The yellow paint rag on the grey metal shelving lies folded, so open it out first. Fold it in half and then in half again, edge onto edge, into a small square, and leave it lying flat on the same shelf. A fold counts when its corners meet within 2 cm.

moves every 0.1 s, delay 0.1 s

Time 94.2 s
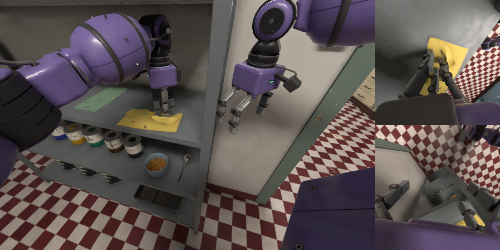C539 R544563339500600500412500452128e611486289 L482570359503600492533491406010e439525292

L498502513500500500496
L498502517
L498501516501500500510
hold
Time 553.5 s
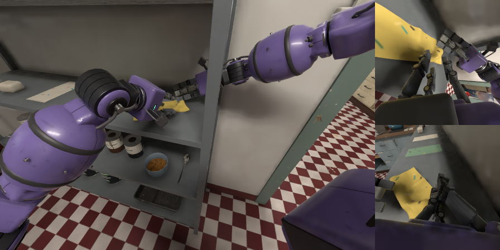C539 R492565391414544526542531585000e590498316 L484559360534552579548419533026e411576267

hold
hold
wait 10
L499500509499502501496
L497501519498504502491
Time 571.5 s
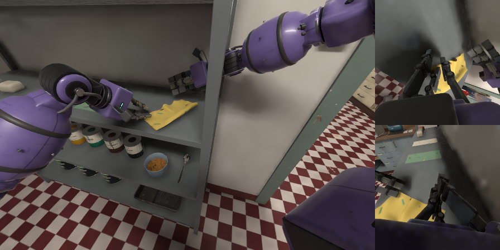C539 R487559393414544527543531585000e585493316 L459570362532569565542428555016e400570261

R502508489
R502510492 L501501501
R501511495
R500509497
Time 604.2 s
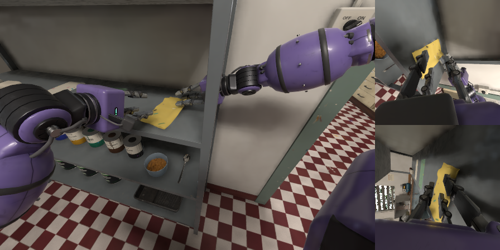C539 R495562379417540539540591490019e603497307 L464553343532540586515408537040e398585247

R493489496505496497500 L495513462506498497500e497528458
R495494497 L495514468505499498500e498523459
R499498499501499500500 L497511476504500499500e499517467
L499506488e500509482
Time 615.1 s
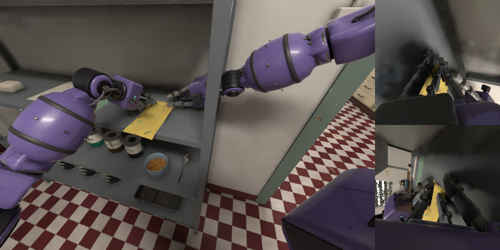C539 R487569385416541537540591491018e592499315 L460570385531559575538420547009e409570270

R506501502500505500500
R506500502500504500500
R506500501
R505500501500501500500
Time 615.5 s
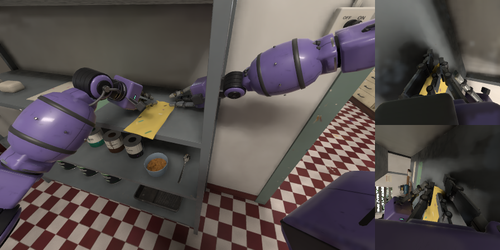C539 R490569386418541541540591489018e597503314 L460570385531559575538420547009e409570270

R502501501
R501502501
R500502501
R500502500
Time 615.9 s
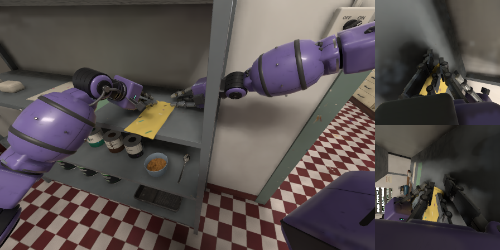C539 R490569386419541542540591489018e598503314 L460570385530559575538420547009e409570270

hold
hold
hold
L499493497
L497485492501499499505
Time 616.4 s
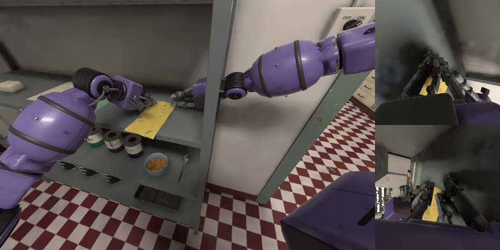C539 R490569386419540542540591489018e598503314 L460570385530559575538420547009e409569270

L494479483502498498500
L493478474503498497510
L493479468504498496500e484509480
L495484464504498495505e485514477
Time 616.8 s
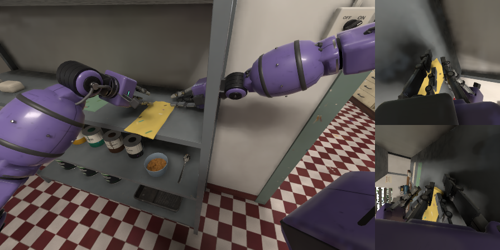C539 R490569386419540542540591489018e598503314 L457561376530555578534417545022e402571263

L498490461504498494500e486517474
L501495459504497494504
L503497459504497493500
L504498458504497493505
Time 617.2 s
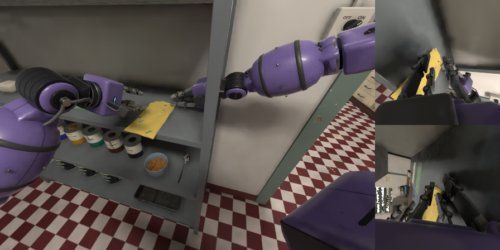C539 R490569386419540542540591489018e598503314 L456557359531547583525412541030e397579251

L503499458505498493500
L503501459505498493505
L502507461506498494500e500528461
L501513464507498496504e504531456
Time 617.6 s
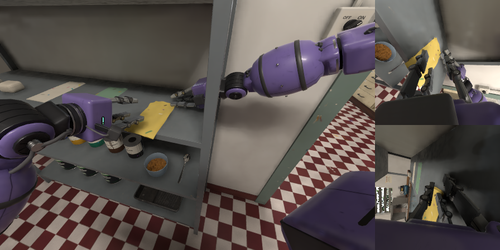C539 R490569386419540542540591489018e598503314 L457557340532537587514407535040e395589236

L500515470506499497500
L499513478505499498500
L499508488503500499500
hold
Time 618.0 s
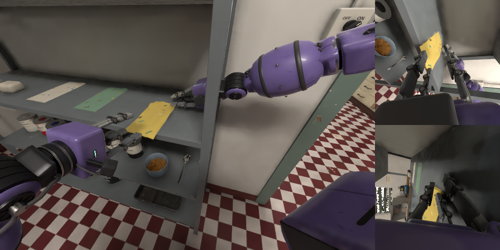C539 R490570386419541542540591489018e598503314 L457563328531529591510404527044e396598221

hold
L500501501500500500500
hold
L500500500
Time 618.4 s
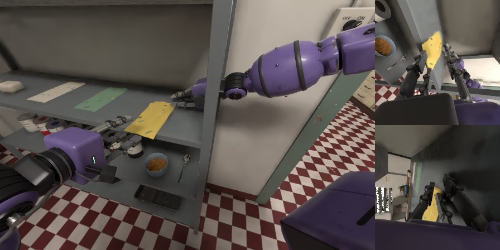C539 R490570386419541542540591489018e598503314 L457563328532528591510404526044e396598221

hold
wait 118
L500502499
R499501499500499499500 L500505498501500499500
R499501498 L500508499
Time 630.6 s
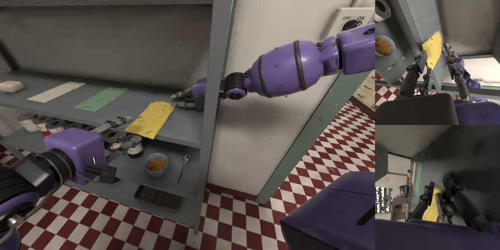C539 R490570386419541541540591489018e597503314 L457564328532527591509404526044e396599219

R498500498500498500500 L500511500501500500503
R499500498 L501514500502500500500
R499501497500498500500 L500515500502500499500
R498501497500498500500 L500514499502500499500
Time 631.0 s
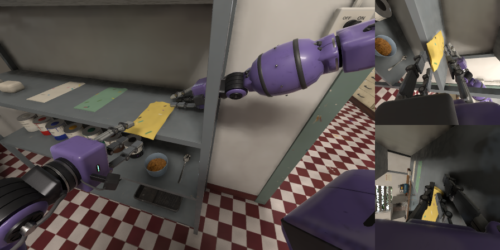C539 R490570385418541539540591490018e597502314 L457569328532525591509403524047e399602214

R498500497 L500513499
R499500498500499500500 L499511500501500500500
R499501498500498500500 L500507500501500499500
R499501499 L500503500
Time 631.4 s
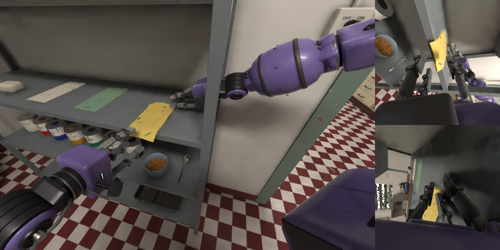C539 R489570384417541537540591491018e596501314 L457574327532523592508403522047e401605209

hold
hold
hold
L502503503501499500500
L504506507502499500500
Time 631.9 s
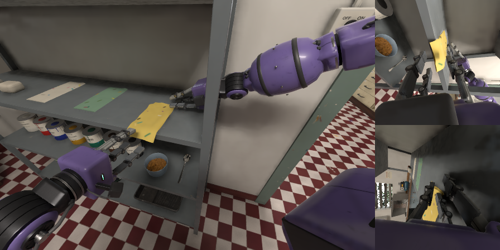C539 R489570383416541537540591491018e596501314 L457574328532522592507403521047e402606209

L505506511502499499500
L505504514502498499500
L506502515502498499500
L506500513502498500500
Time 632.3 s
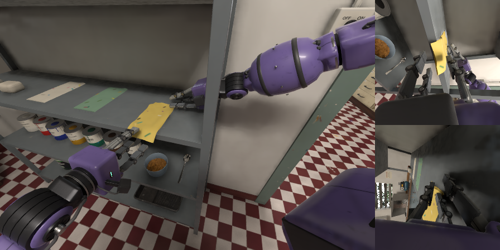C539 R489570383416541537540591491018e596501314 L460576333530519593506402518047e408610213

L503497509501499500500
L501495505500500500495
L500494501
L500494499500500500491
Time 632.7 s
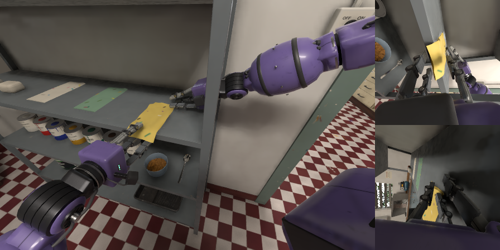C539 R489570383416541537540591491018e596501314 L461575336529518594506402517047e409610217

L499493498
L499493498
L499494498
L499495498
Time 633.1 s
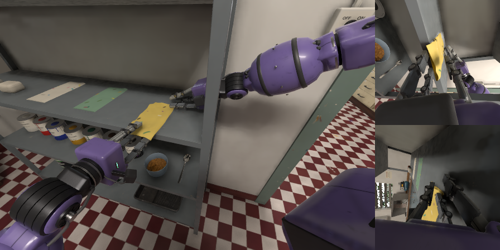C539 R489570383416541537540591491018e596501314 L461572335529518594506402517038e408609217

L500497499
L500499500500500500497
hold
hold
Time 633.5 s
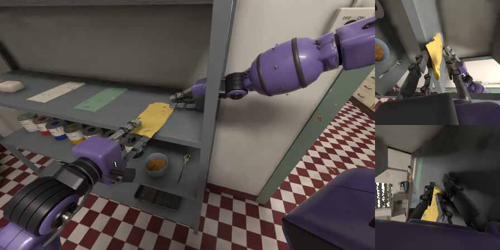C539 R489570383416541537540591491018e596501314 L460571335529518594506402517038e408609218

hold
hold
hold
L500500501500500500493
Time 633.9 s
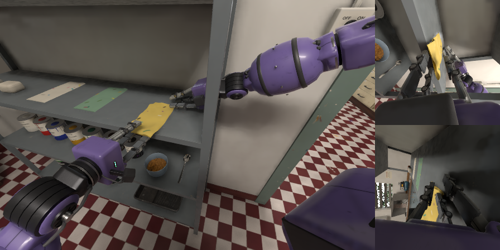C539 R489570383416541537540591491018e596501314 L460571335529518594506402517035e408609218

L500499501500500500485
L501500501
L500503500500500500491
L500504500
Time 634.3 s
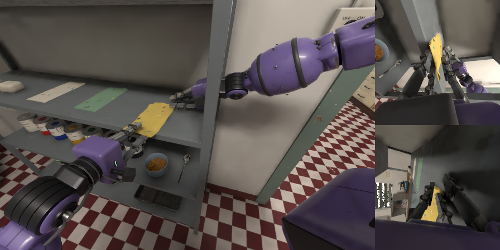C539 R489570383416541537540591491018e596501314 L461571335529518594506402517013e408609218

L500504500500500500487
L500504500
L499504499
L499505499
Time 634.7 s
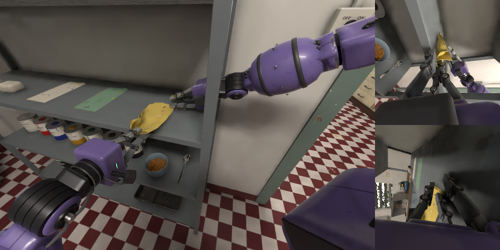C539 R489570383416541537540591491018e596501314 L461573335529518594506402517000e408609216

L500506499
hold
hold
hold
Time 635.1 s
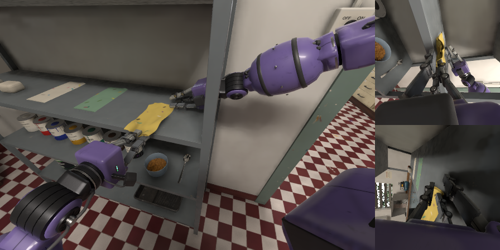C539 R489570384416541537540591491018e596501314 L461574334529518594506402517000e408610215

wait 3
L500498501499500500500
L500495502498500500500
L500492503496500501500
L501489504495500501500
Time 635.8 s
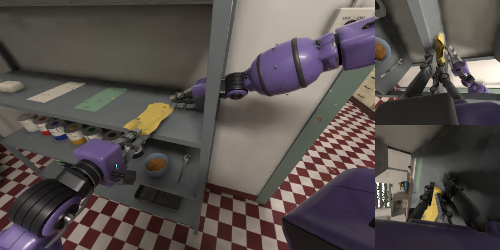C539 R489570384416541537540591491018e596501314 L461572335529521593506402520000e407608218

L502485507493499502500
L503482511490499503500
L506481516487500504500
L507481521485500505500
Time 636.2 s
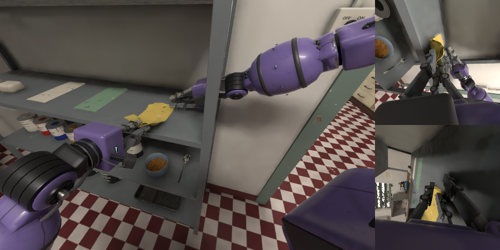C539 R489570384416541537540591491018e596501314 L462565340527535590510406533000e404599236

L508484525484500505500
L510487528484499505500
L510490530484499505500
L511493530484500504500
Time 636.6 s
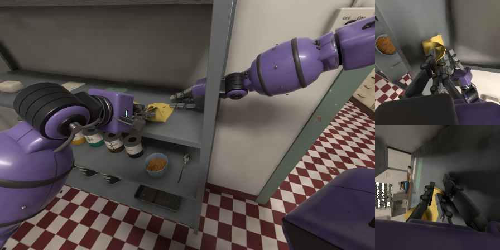C539 R489570383416541537540591491018e596501314 L466559352523557579516418555000e407581261

L511497529486500504500e520468538
L510500526488499504500e521474531
L509504522491499503500e517480523
L506505518493499502500e513486516
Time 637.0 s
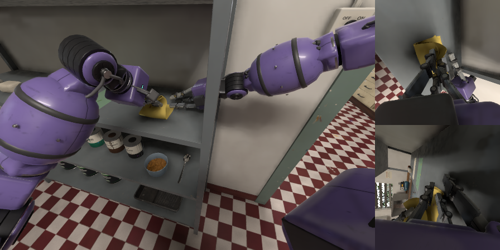C539 R489570383416540537540591491018e596501314 L471559363519572566520431570000e415568275

L504505512496500501500
L503503508498500501500
hold
hold
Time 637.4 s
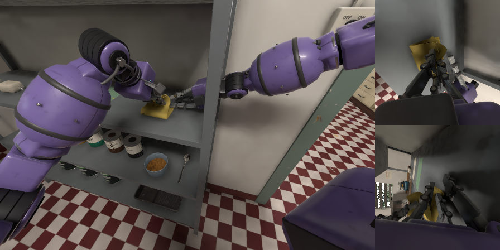C539 R489569383416541537540591491018e596500314 L472560367518576563521435573000e418565278

hold
R501497500 L500501502500499500500
R502494500 L501502504499499500500
R505491499 L502502505498499501500
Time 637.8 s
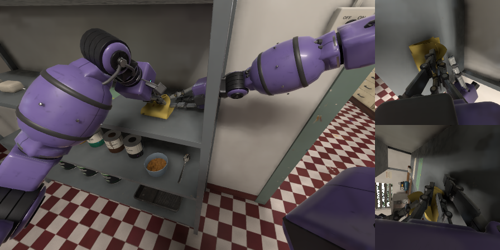C539 R490568383417541537540591491019e596500313 L472561368517576563520435573000e418565278

R509489497 L503503506497500501500
R515487496500501500500 L503505507496500501500
R519488495 L503507508496500501500
R521491493500501500500 L503508509496500501500
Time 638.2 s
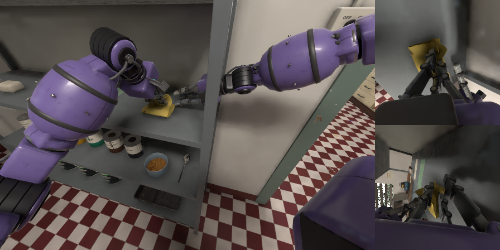C539 R496563382417541538540591491019e601497308 L473563371516580558521440577000e421562281

R521493493 L503509508496500501500
R517495493 L502509507496500501500
R513496494 L501508505497500501500
R510497497 L501507504498500501500
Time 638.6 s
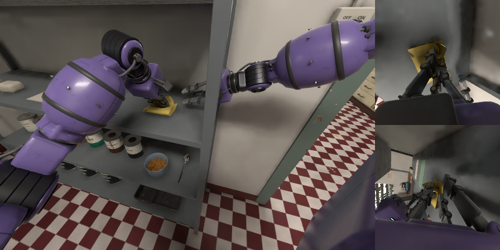C539 R504561379417541539540591490019e605493302 L474567374515583554522444580000e424561283

R506498499 L501506502498500501512
L500504501
R500500500 L500502501
hold
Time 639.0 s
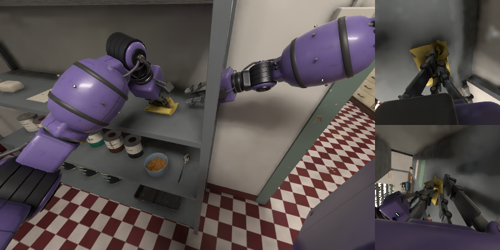C539 R505560378417541539540591490019e605491301 L475568375514584552522446581003e425560283

hold
hold
L499501500500500500512
L500499501
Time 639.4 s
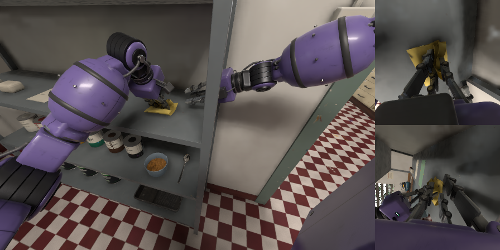C539 R505560378417541538540591490019e605491301 L475568375514584552522446581018e425560283

L500499503500500500518
L501498505
L501498505499500500520
L502497505
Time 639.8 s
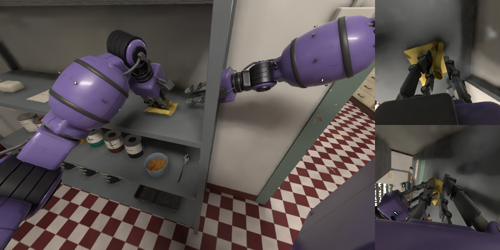C539 R505560378417541539540591490019e605491302 L475566377514584552523446581043e426558285

L502497506500499500516
L502497506
L502497506
L502497506
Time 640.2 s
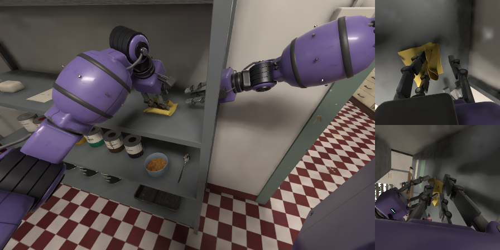C539 R505560378417541539540591490019e605491301 L476565379514584552522446581059e428556286

L502498506
hold
hold
hold
